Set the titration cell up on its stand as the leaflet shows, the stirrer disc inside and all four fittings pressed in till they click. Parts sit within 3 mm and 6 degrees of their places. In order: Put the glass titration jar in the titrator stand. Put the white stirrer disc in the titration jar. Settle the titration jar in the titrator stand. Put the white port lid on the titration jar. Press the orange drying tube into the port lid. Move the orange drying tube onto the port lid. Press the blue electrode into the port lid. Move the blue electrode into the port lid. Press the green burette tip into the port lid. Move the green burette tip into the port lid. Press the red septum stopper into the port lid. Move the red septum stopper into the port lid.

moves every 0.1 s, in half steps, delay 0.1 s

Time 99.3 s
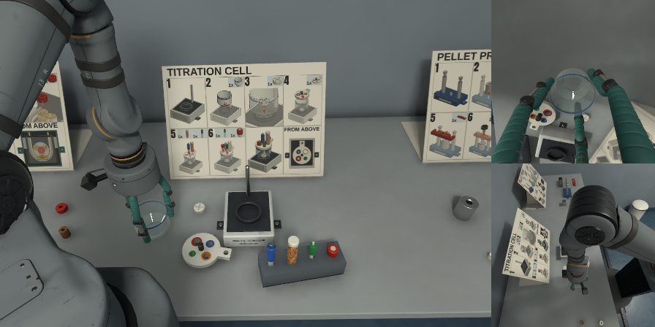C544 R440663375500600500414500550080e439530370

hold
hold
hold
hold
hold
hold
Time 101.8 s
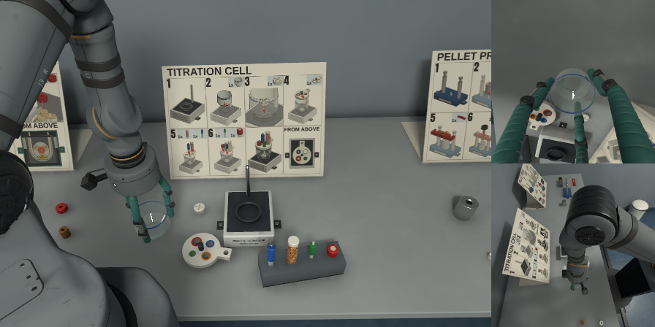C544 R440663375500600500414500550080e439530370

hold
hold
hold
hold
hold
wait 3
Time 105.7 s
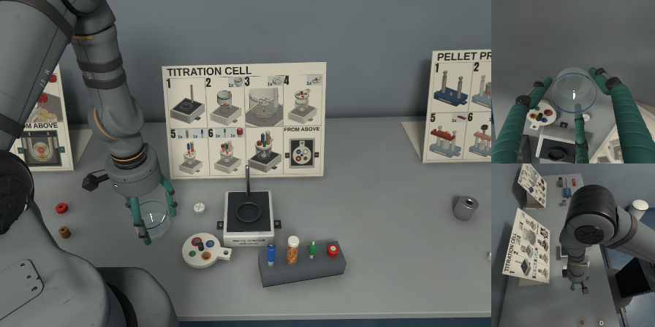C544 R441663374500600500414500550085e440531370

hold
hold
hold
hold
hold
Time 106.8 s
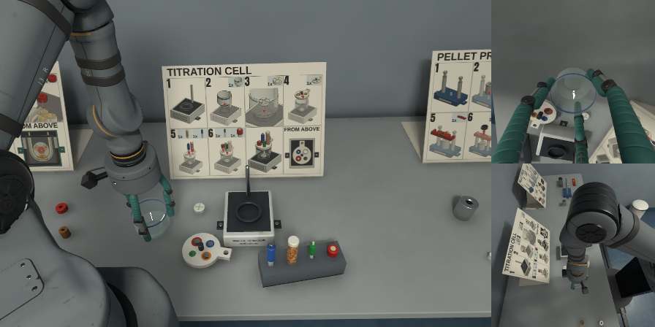C544 R441661374500600500414500550078e440528368

R500490500
hold
R498498499
hold
hold
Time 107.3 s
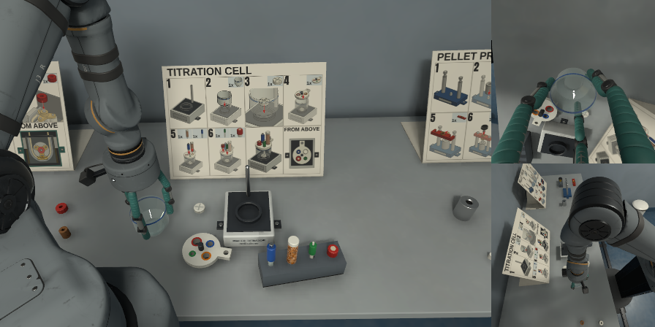C544 R441659374500600500414500550078e439527368

hold
R502492501
R502482501
R500468500
R500456500
R506450502
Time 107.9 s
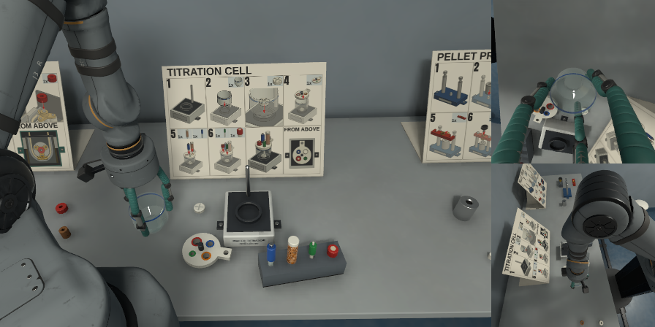C544 R441656374500600500414500550078e439523366

R516452500
R529462500
R541472503
R553484504
R562492507
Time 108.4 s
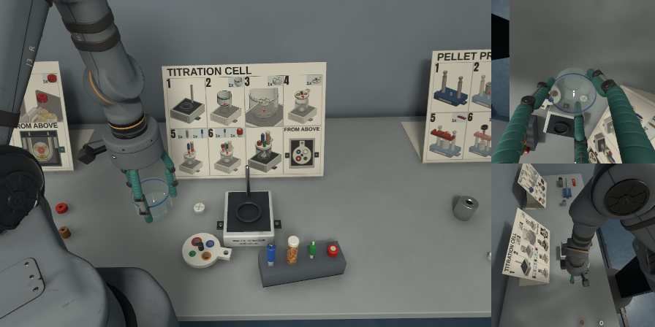C544 R447644375500600500413500550078e442514359

R566496508
R567496506
R567498504
R567498504
R567498506
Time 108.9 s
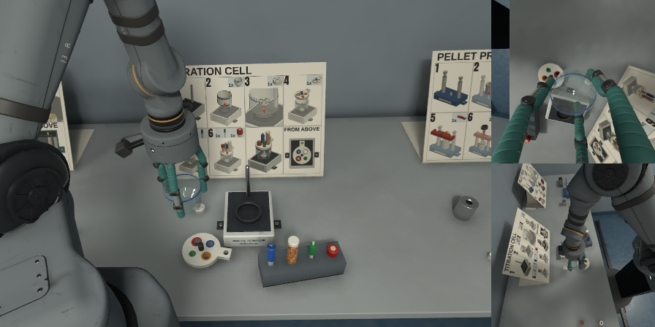C544 R464643376500600500414500550078e456513359

R569496506
R567496506
R563498505
R561500506
R557502505
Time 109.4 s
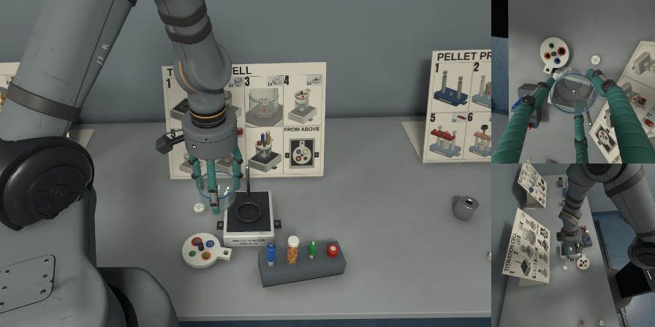C544 R482642378499600500414500550078e469515359

R551506503
R545508504
R534512503
R524514502
R514510502
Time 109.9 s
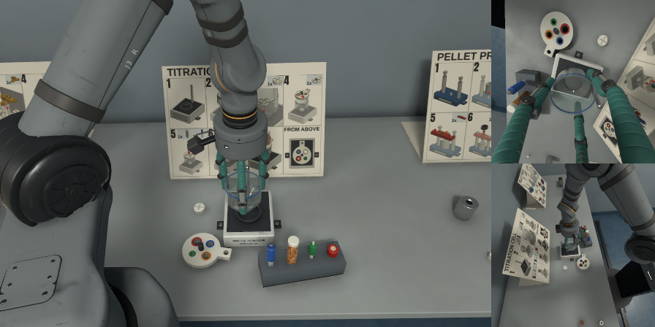C544 R496645379499600499414500550078e479518359

R508506502
R504502501
hold
hold
hold
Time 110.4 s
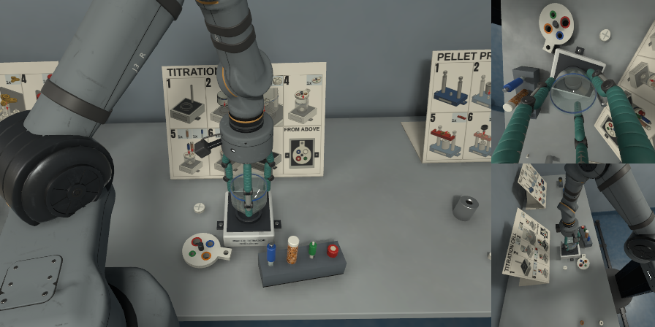C544 R498646379500600500414500550078e481519360

hold
R500500500
R499504498
R499508498
R498510499
R498510499
R500508500
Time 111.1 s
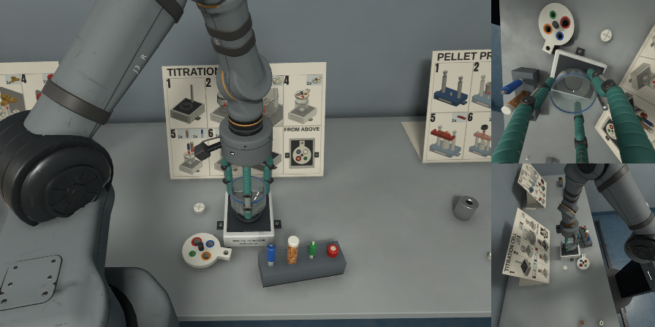C544 R497648379500600500414500550078e482520361

R500506500
R500506500
R500506500
R500508500
R500508500
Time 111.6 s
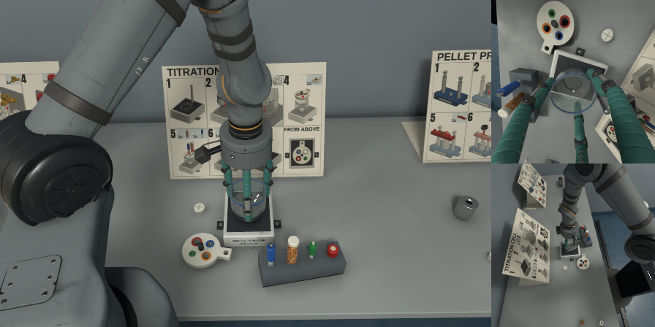C544 R497650379500600500414500550078e482522361

R500506500
R501504498
R501504498
R501504498
hold
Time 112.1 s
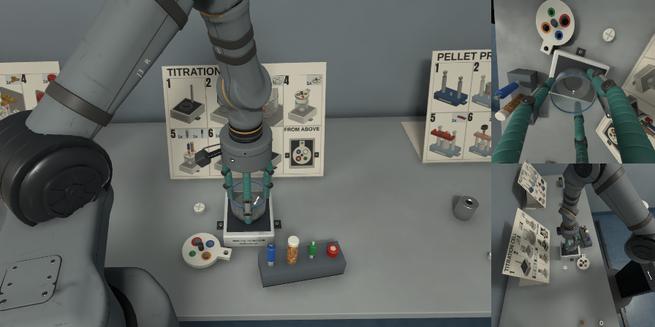C544 R497652379500600500414500550078e483523362

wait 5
R500504500500500500514
R500504500500500500511
hold
hold
hold
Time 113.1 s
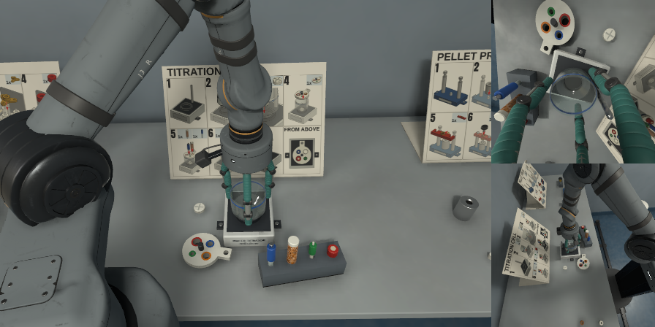C544 R497652379500600500414500550089e483524362

hold
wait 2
R500496500
R500488500
R498478499
R498468499
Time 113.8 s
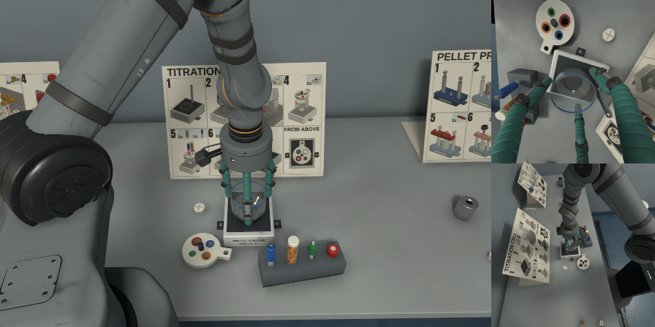C544 R497651379500600500414500550089e483523362

R498460499
R498458501
R498460501
R499464502
R499474502
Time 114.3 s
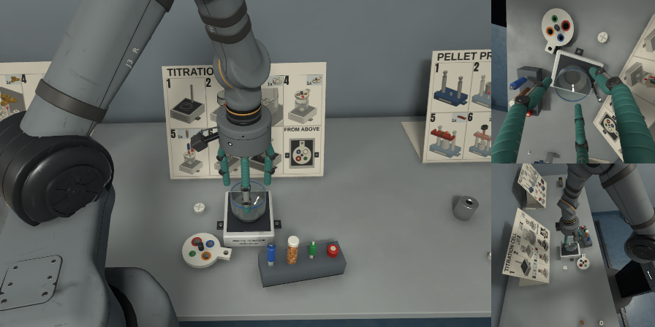C544 R497641379500600500414500550089e478515357

R502486501
R502494501
hold
R500500500
hold
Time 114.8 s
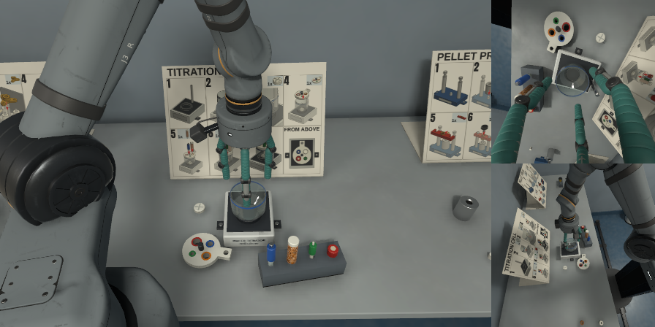C544 R497637379500600500414500550089e477513356

R498500499500500500460
R492500500500500500460
R485500502500500500460
R470498504500500500460
R455496506500500500464
R444500510
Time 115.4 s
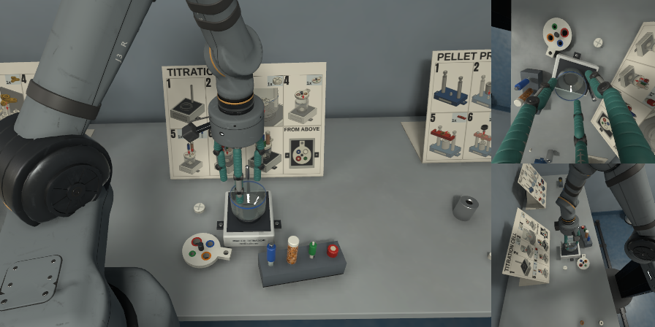C544 R492637379500600500414500550065e475512356

R436504514
R436510522
R441516527
R447522529
R453528529
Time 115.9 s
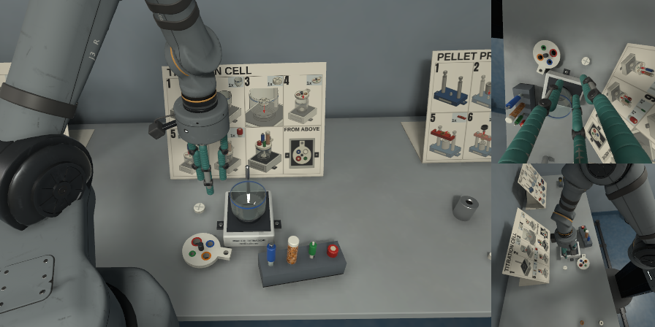C544 R476639385500600500414500550042e463513360

R463540521
R475552514
R483560510
R487562511
R487558509
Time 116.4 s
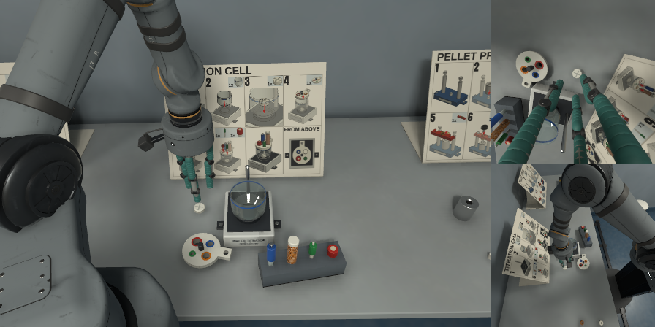C544 R468653389500600499414500550042e459523369

R489550509
R492536506
R495520503
R498508501
hold
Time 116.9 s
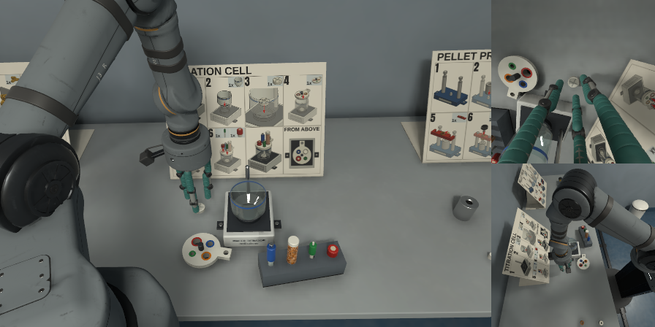C544 R465663391500600500414500550042e459533375

hold
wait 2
R500502500500500500495
R502506501
R502512501
R502516501
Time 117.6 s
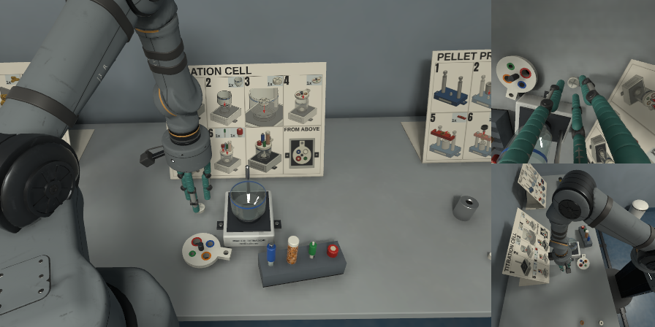C544 R466664391500600500414500550037e459533375

R504518501
R503518503
R501516502
R499512502
R500510500
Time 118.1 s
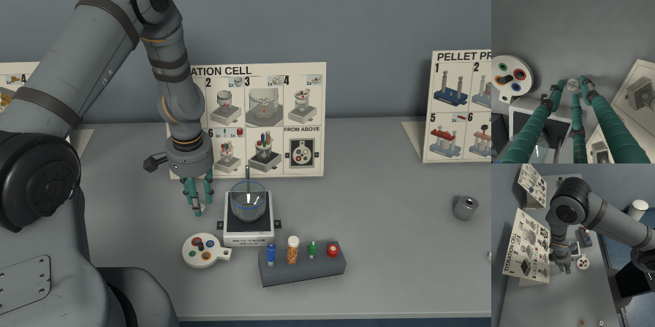C544 R466668392500600500414500550037e460537377

R500508500
R500506500
hold
R500502500
hold
hold
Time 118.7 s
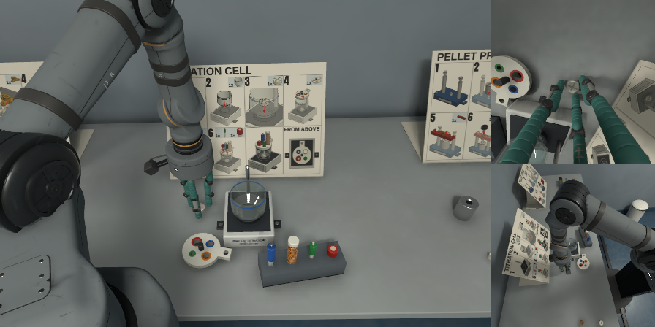C544 R466670392500600500414500550037e461539378

hold
hold
R501500498
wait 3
R498500499500500500481
hold
hold
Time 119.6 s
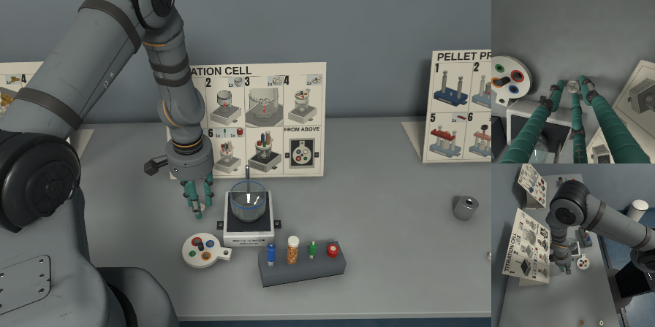C544 R466670392500600500414500550035e461539378

hold
hold
hold
hold
hold
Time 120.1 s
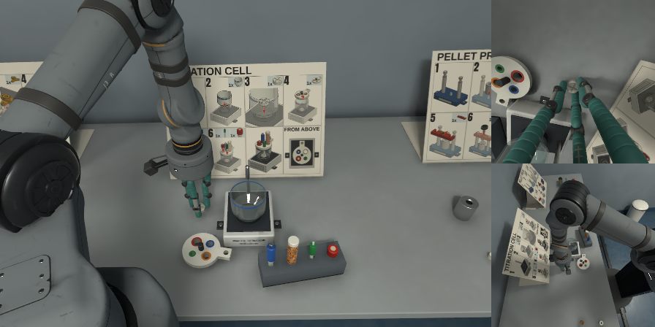C544 R466670392500600500414500550026e461539378

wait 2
R500496500
R500492500
R501486498
R501480498
R500482500
R500490500
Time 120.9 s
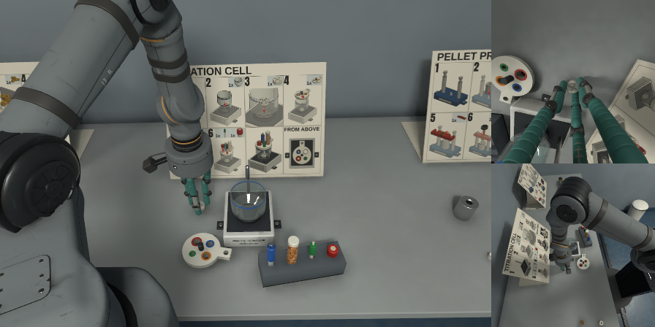C544 R466667391500600500414500550026e460537377

hold
hold
R500500500
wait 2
R500492500
R500484500
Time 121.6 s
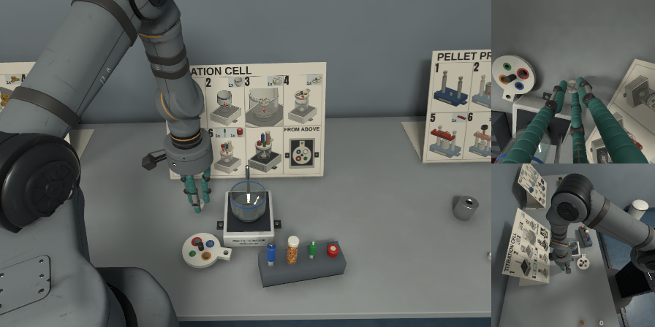C544 R466666391500600500414500550026e460535376

R502468499
R504454499
R505442497
R506436500
R505434497
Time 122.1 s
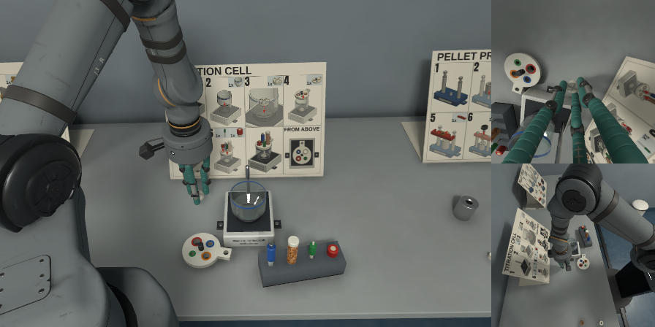C544 R467654391500600500414500550026e459524370

R503436497
R503438495
R510440494
R524456488
R540476482
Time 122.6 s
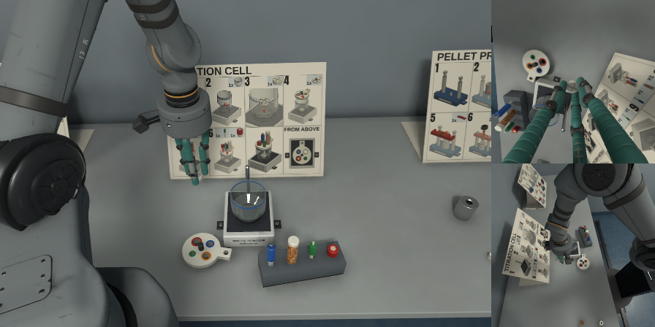C544 R468638390500600500414500550026e457514362

R555492482e531496484
R562498479
R562498477
R564498478
R565498476
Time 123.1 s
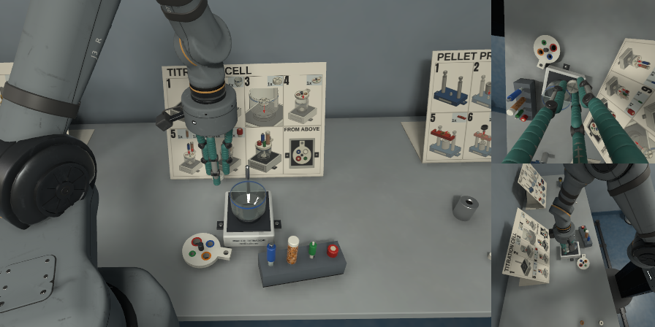C544 R484635384500600500414500550026e468511357

R563498476
R549504480
R533512486
R517522492
R505528497
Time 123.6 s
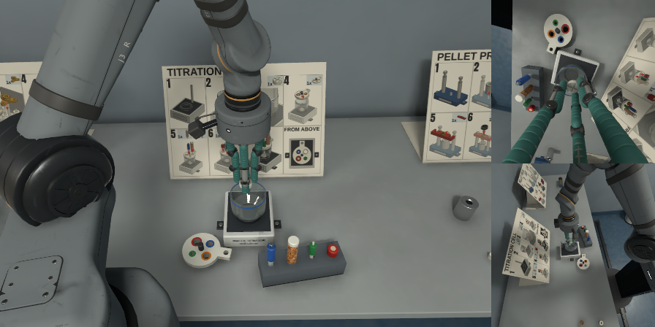C544 R497636379499600500414500550026e477512355

R502530501
R500530500
R499528498
R499524498
R500516500
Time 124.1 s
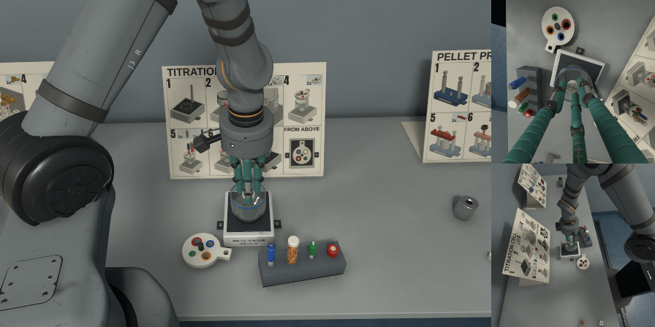C544 R498644378500600500414500550026e480517359

R500510500
hold
hold
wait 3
R499502502
hold
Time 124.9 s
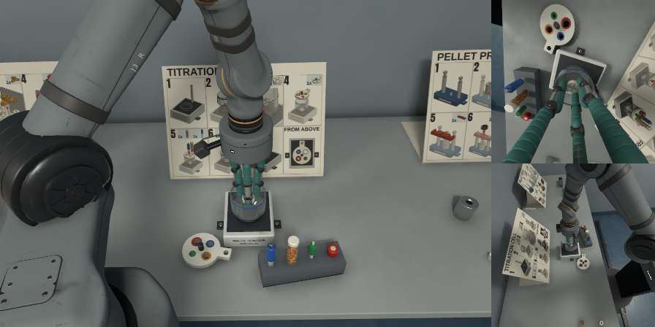C544 R498646378500600500414500550026e481519360

R499504502
R498506499
R498510499
R500510500
R501510502
